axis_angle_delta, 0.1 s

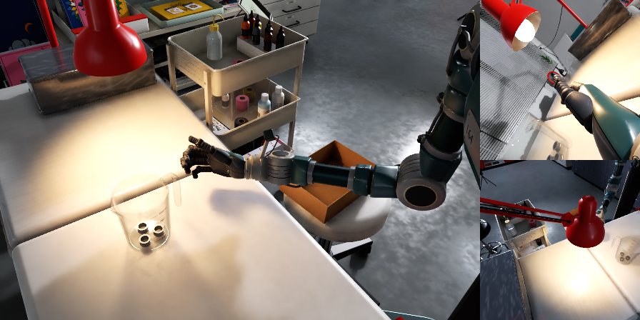R 596 -171 731, 67 74 0, 74 -67 0, 0, tips 65 95 79, 23 80 105, 4 84 111, -13 78 106, -32 69 91. Camera 366 511 1387, 12 -75 -65, -99 -17 1

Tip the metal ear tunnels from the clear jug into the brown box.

position: 1.5 2.3 -0.3; rotation: 0.14 0.16 -0.98 0.5; thumb: -0.1 0.0 -0.1; index: 0.0 0.0 0.0; middle: 0.0 0.0 0.0; ring: 0.0 0.1 0.1; little: 0.0 0.0 0.0
